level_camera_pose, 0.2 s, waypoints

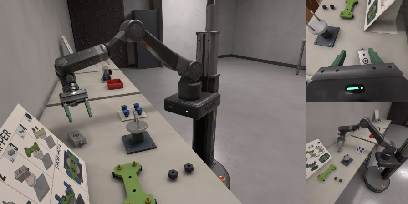R -325 347 783, 39 69 -61, -84 0 -54, 72. Base. Camera 1323, -2 35 94, 100 5 0
R419587446539569439416500446072 B500500500

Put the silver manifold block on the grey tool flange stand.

R412593444544569443421499438078
